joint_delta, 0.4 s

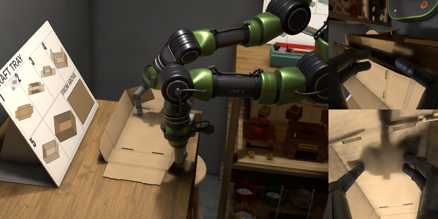R joints -30 10 76 -28 -55 -126, 534 7 839, 2 8 -100, -98 20 0, 72, tips 0 -45 145, 12 45 145, -12 44 146. L joints 12 1 92 -2 -99 -111, 426 217 878, -18 -62 -76, 6 76 -64, 40, tips 0 29 130, 12 -28 131, -12 -28 131. Torso joints 744. Camera 404 1418 1642, 6 -87 -48, -99 -10 6

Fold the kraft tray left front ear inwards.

R501502482497513509501t500500500i500499502m500500500 L499504496500498501499t500500500i500500500m500500500 T499
